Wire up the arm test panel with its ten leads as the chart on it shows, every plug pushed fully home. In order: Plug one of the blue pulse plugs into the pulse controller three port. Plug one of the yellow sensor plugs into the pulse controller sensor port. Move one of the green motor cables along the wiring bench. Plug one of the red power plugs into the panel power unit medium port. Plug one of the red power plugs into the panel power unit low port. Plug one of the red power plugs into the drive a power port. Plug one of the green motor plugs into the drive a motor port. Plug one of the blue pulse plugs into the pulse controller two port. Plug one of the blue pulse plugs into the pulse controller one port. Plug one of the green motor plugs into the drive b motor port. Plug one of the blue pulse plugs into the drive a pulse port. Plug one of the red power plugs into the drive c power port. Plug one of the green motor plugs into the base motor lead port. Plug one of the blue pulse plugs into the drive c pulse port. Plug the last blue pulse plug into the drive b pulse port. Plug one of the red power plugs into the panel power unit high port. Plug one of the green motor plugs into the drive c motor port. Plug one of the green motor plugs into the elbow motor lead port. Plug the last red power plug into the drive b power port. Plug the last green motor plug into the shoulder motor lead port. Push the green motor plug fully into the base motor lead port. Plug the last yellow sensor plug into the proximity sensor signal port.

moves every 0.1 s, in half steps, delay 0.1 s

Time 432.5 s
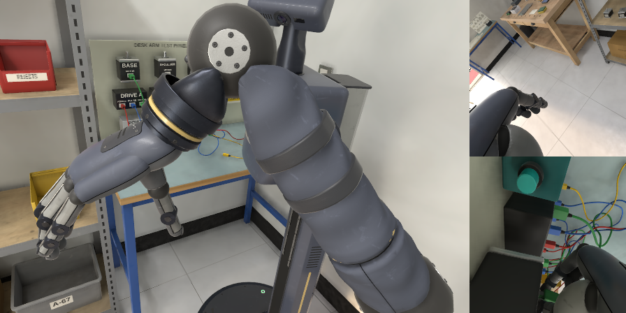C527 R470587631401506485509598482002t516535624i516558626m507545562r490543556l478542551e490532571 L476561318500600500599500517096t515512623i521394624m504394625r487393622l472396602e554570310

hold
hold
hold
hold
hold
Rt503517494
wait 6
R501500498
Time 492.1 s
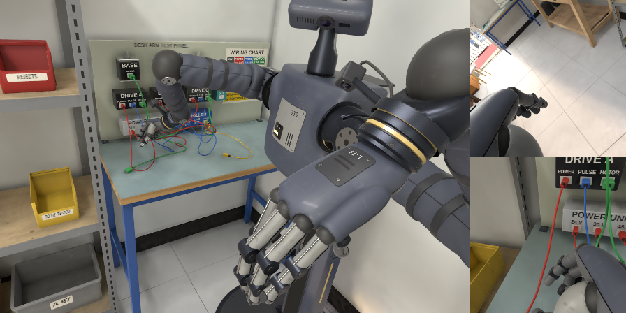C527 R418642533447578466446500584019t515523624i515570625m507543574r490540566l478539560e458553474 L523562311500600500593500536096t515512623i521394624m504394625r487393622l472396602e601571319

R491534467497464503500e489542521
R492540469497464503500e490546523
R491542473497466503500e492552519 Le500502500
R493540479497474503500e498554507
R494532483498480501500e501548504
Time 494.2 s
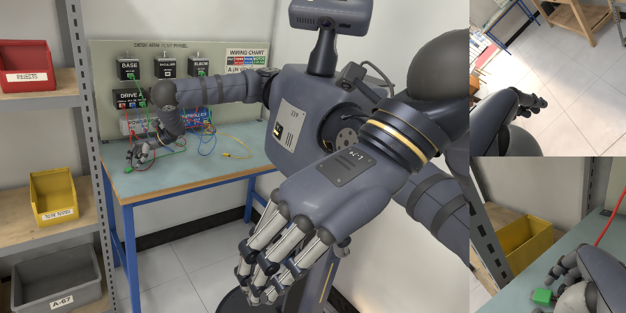C527 R412661523462574445417499556019t515523624i515570625m507543574r490540566l478539560e456575480 L523562311500600500593500536096t515512623i521394624m504394625r487393622l472396602e601571319

R489532505
R496524501e501516510
R498512501500500500500
R500504500
hold
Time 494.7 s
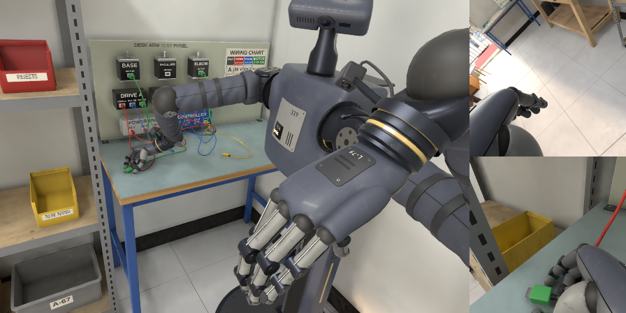C527 R410666523461575446417497556019t516523624i515570625m507543574r490540566l478539560e456579482 L523562311499600500593500536096t515512623i521394624m504394625r487393622l472396602e601571319

hold
Rt499504500i500497500
Ri500496500
Rt499504500i500496500
Rt499504500i500496500
Rt499504500i500496500
Rt499504500i500496500
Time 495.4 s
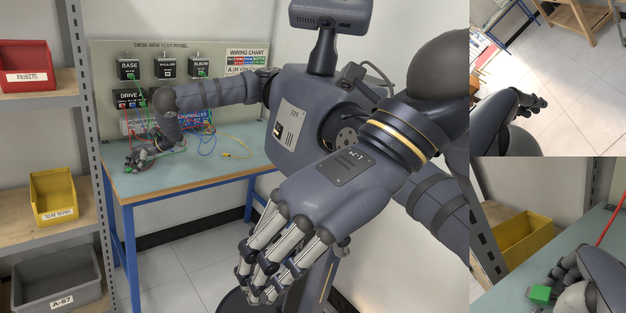C527 R410666523462575446417497555013t516527624i515566625m507543574r490540566l478539560e456579482 L523562311500600500593500536096t515512623i521394624m504394625r487393622l472396602e601571319

Rt498504500i500495500
Rt498504500i500495500
Rt499501500i500499500
Rt500517495i503484495m500500498r500500498l501500499
Rt502532487i506469486m500500497r500500497l501500497
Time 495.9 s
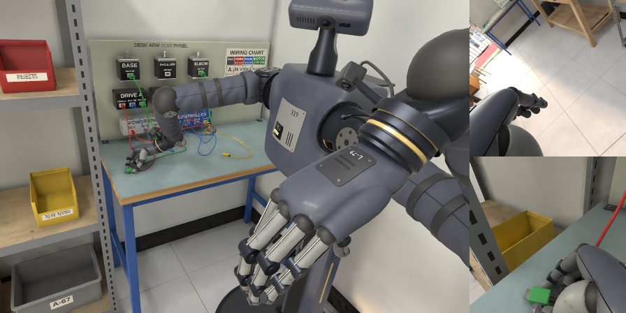C527 R410666523461575446417497555009t516529625i515562626m507543574r490540566l478539560e456579482 L523562311500600500593500536096t515512623i521394624m504394625r487393622l472396602e601571319

Rt503537483i507465482m500500497
Rt502529488i505472487m500500497r500500497l501500497
Rt501521493i504480492m500500497r500500497l501500497
Rm500500497
Rm500500497r500500497l500500498
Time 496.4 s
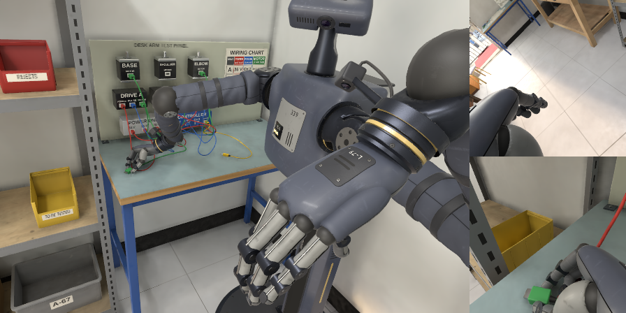C527 R410666523461575446417497556006t517531624i517561626m507543570r490540561l479539555e456579482 L523562311500600500593500536096t515512623i521394624m504394625r487393622l472396602e601571319

Rm500500497l500500498
hold
Rm500500497r500501497l500501498
R500496500
R500476500500508500500
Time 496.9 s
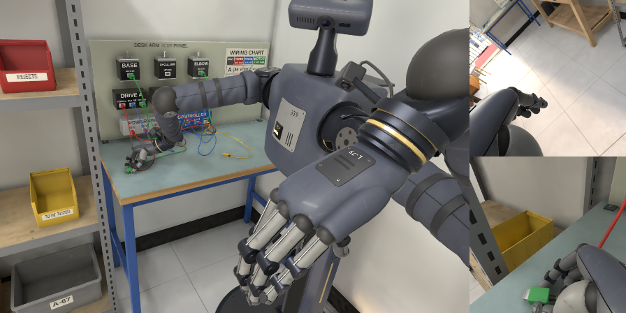C527 R410666523462575446417497556006t516531624i519561626m507543565r490541557l479540552e456578482 L523562311500600500593500536096t515512623i521394624m504394625r487393622l472396602e601571319

R499450498500516500500t501521493m500501498r499501499l500501499
R504424499500524500500e502424467
R507408502500530500500e506404466 Le500498500
R509408512500534500500t503523492i501478491m500501499r500502499l500501499e510398475
R510416524500536500500t504527490i502474489e512398491
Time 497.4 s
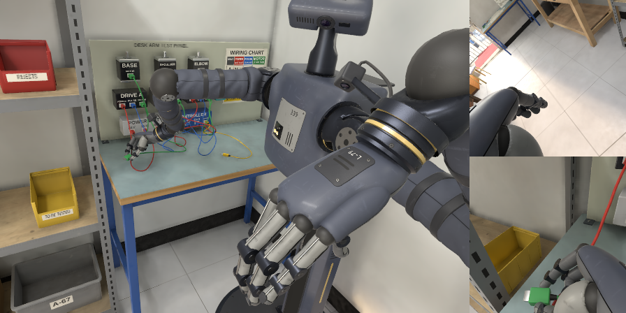C527 R411646525450575457432497573006t514531624i519561626m507545563r490542556l478541551e458558474 L523562311500600500593500536096t515512623i521394624m504394625r487393622l472396602e601571319

R517430535499536498500t504531488i502470486e512406507
R524444543499536498500t506534485i504467483e512414515
R529452548501536498500t505533486e514430515
R529452548499536498500t504529488i505471486
R527450547499536498500t503522492i504477491e521444501
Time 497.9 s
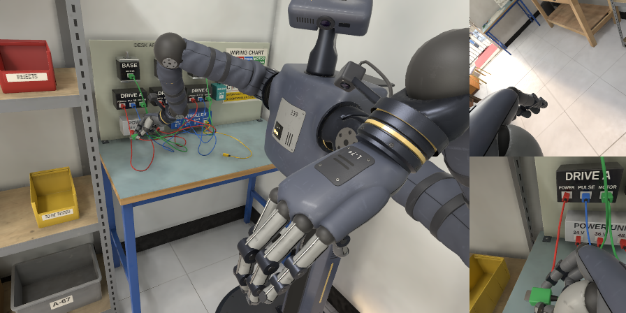C527 R417630537439575476461498592006t513531624i516561626m507545562r490543556l478542550e461537476 L523562311500600500593500536096t515512623i521394624m504394625r487393622l472396602e601571319

R524448545499538498500t503520493i503479492e524438506
R524448545501538498500e526442506
R524450545501536498500t506522493i498478491e526446504
R526452543500536500500t506520494i502479492e527448508
R526452543500536500500t504521493e529452507
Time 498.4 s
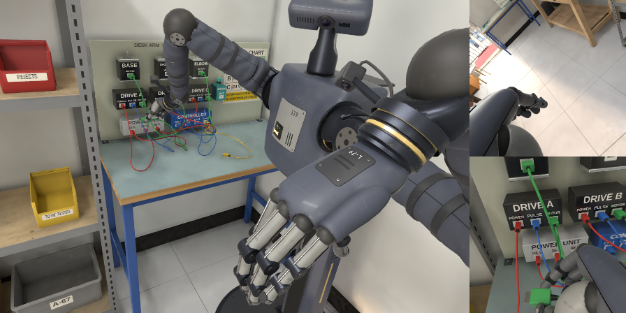C527 R423616550435576498494498600006t512531624i520560626m507545562r490543556l478542550e468521478 L523562311500600500593500536096t515512623i521394624m504394625r487393622l472396602e601571319

R528452544499538498500e529460501
R528452544499538498500t505523492i502478491e525476483
R528450544499536498500t506527490i503474488e517492471
R525448547499536498500t506530487i502470485
R521450548499536498500t508533485i501467482
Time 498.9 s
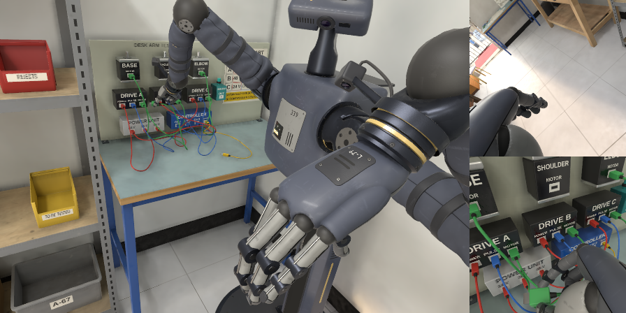C527 R431603563439577519529499596006t511532624i518560626m507545562r490543556l478542550e474515475 L523562311500600500593500536096t515512623i521394624m504394625r487393622l472396602e601571319

R521454550499538498500t509537482i505464479
R521452548499538498500t509534485i506467483
R521450548499536498500t508533486i505468484e494514491
R523450548500536500500t508529489i505472487e494506508
R524454552500538500500t506526490i504476489e489502520
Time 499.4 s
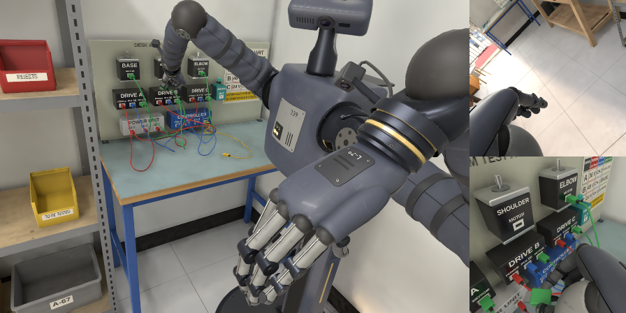C527 R437590577450578537559500581006t512531624i516560626m507545562r490543556l478542550e473518472 L523562311500600500593500536096t515512623i521394624m504394625r487393622l472396602e601571319

R517462558499538498500t506521493i503480492e480504536
R506474564499536498500t505521493e471514549
R493494570500534500500t504520493e461532558
R481508571500530500500t503521493
R481514561500524500500t503523492i502478491
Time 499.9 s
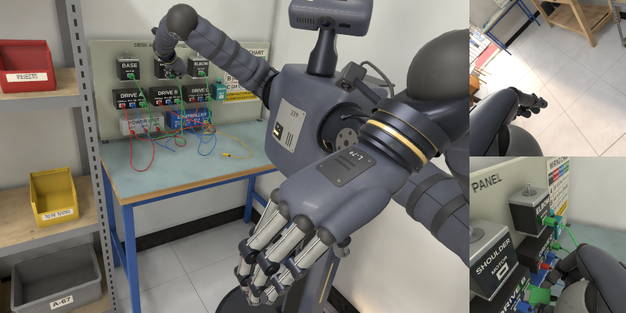C527 R438585595465579551582500557007t513531624i517561626m507545562r490543556l478542550e465524485 L523562311499600500593500536096t515512623i521394624m504394625r487393622l472396602e601571319

R485514545500516500500t504527490i503474489
R491510527501508502500t505531487i505470486
R495504514501504502500t505530488i506471487
R498502509502504499500t503522493i503479492
R498502507t504521493i503480492
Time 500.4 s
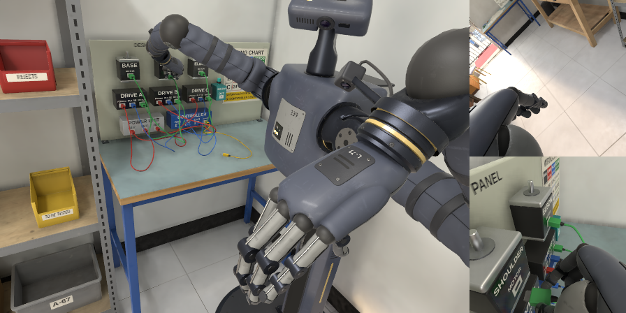C527 R436587602470578554587500549007t512531624i516560626m507545562r490543556l478542550e461529493 L523562311499600500593500536096t515512623i521394624m504394625r487393622l472396602e601571319

Rt503521493
hold
R502500499498500501500
R502498499
hold
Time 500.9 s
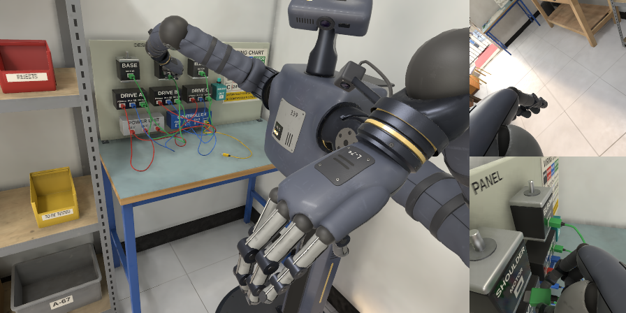C527 R436587603470579554587500549007t512531624i517561626m507545562r490543556l478542550e461529493 L523562311500600500593500536096t515512623i521394624m504394625r487393622l472396602e601571319

hold
hold
hold
R500500500
hold
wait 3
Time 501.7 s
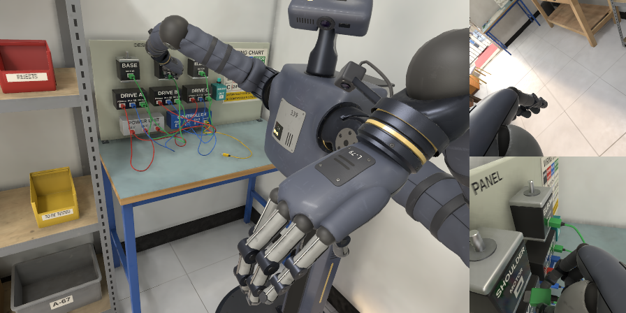C527 R436587603470579554587500549007t511531624i517561626m507545562r490543556l478542550e461529493 L523562311500600500593500536096t515512623i521394624m504394625r487393622l472396602e601571319

hold
hold
hold
hold
hold
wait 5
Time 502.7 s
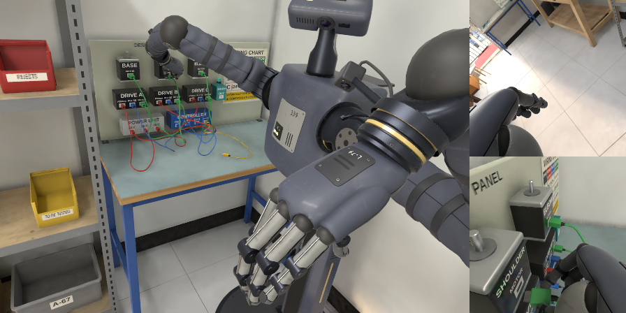C527 R436587603470579554587500549006t511531624i517561626m507545562r490543556l478542550e461529493 L523562311500600500593500536096t515512623i521394624m504394625r487393622l472396602e601571319

hold
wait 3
R501498502498510501500
R499496502495520503500
R497496505493522506500
R498496507493522506500
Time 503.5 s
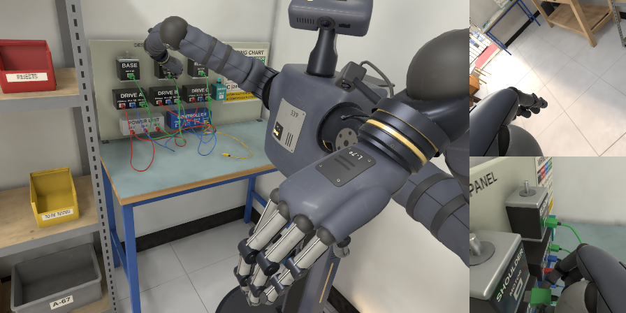C527 R436587603473579555591503540006t511531624i517561626m507545562r490543556l478542550e460530497 L523562311500600500593500536096t515512623i521394624m504394625r487393622l472396602e601571319

R500494506495524503500
R499494504495522503500t506520494
R496498507497512503500
R492500510499504502500
R493500512
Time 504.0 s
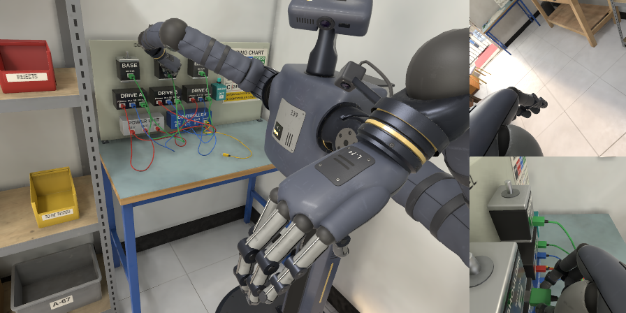C527 R435586605480581555597507525007t512531624i517560626m507545562r490543556l478542550e459532503 L523562311500600500593500536096t515512623i521394624m504394625r487393622l472396602e601571319

R493500512
Rt505523492i502478491
Rt506527490i503474488
Rt507531488i505470486
Rt508534485i507467483
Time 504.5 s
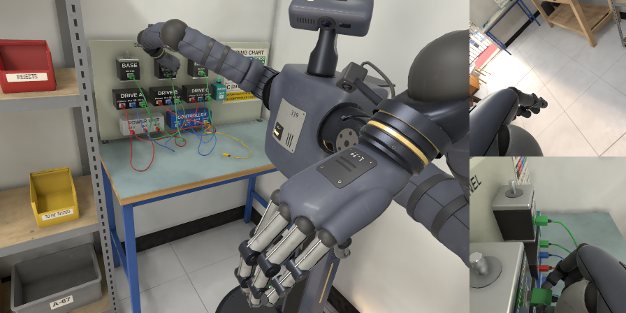C527 R434586606480581555597508524006t511531624i516560626m507545562r490543556l478542550e459533505 L523562311499600500593500536096t515512623i521394624m504394625r487393622l472396602e601571319

Rt509538482i507464480
Rt509541479i508461476
hold
R495502505500500500500t510540480
R492500508500502500500
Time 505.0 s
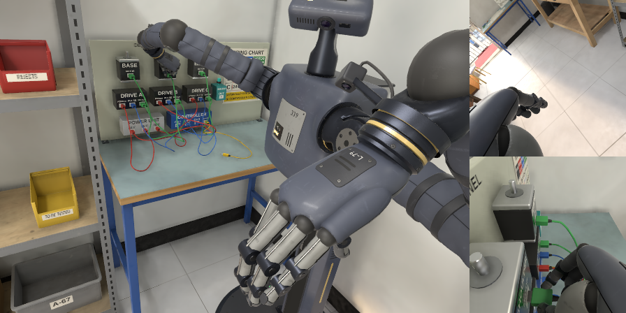C527 R434586606480581555597508524005t509533624i516561626m507545562r490543556l478542550e459533505 L523562311500600500593500536096t515512623i521394624m504394625r487393622l472396602e601571319

R491500513500504500500
R489502515500504500500
R488504516
R486504518
R486506518502502499500t514536482i508457475
